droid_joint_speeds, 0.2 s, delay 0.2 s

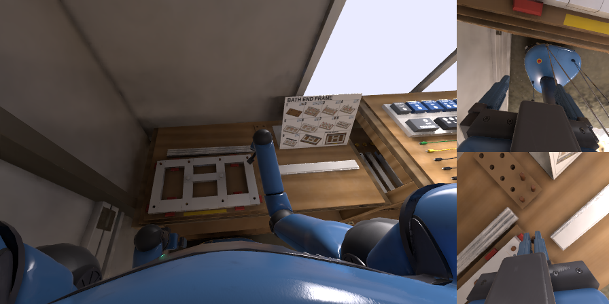R joints -6 12 101 -13 -97 35, 563 -212 904, 29 -19 -94, -54 -84 0, 11. L joints 3 -44 141 0 -97 -3, 175 220 864, 0 0 -100, 0 -100 0, 94. Torso joints 707. Base. Head -4 56. Camera 101 -5 1621, 56 -4 -83, -7 -100 0

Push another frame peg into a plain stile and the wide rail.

[-0.28, -0.52, 0.65, -0.08, -0.19, 0.22, 1.00, -0.01, 0.01, 0.00, 0.00, -0.01, 0.01, 0.00, 0.000, 0.000, 0.000, 0.00, 0.00, 0.00]
